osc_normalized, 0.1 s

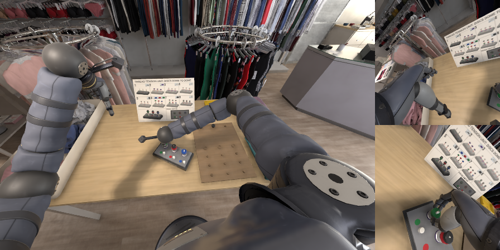R 547 -114 75, -2 4 -100, 97 -25 -2, 22, tips 15 29 124, 24 66 125, 6 66 125, -10 43 56, -22 42 51. L 609 47 378, 0 0 -100, -100 0 0, 96, tips 15 12 123, 21 -106 124, 4 -106 125, -13 -107 122, -28 -104 102. Base. Camera 120 -37 684, 59 -32 -74, -47 -88 0

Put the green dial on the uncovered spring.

[0.000, 0.000, 0.000, 0.000, 0.000, 0.000, 0.46, 0.000, -0.009, 0.001, -0.001, 0.014, 0.001, 0.000, 0.014, 0.001, 0.000, 0.000, 0.000, 0.000, 0.000, 0.000, 0.000, 0.000, 0.000, 0.000, 0.000, 0.000, -1.00, 0.000, 0.000, 0.000, 0.000, 0.000, 0.000, 0.000, 0.000, 0.000, 0.000, 0.000, 0.000, 0.000, 0.000, 0.000, 0.000, 0.000, 0.000]
